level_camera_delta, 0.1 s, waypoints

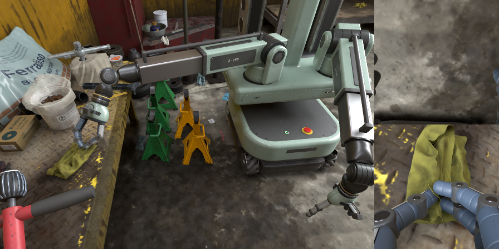R -372 549 508, -36 64 -67, -93 -30 21, 0, tips 0 -7 145, 12 5 143, -12 8 146. L 499 828 389, 0 100 0, -100 0 -8, 126, tips 0 75 145, 12 -74 147, -12 -74 147. Camera 1024, -3 68 73, 100 4 0

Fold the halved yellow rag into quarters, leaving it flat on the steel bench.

R500500500500500500501t500502499i500496498m500498499 L500500500
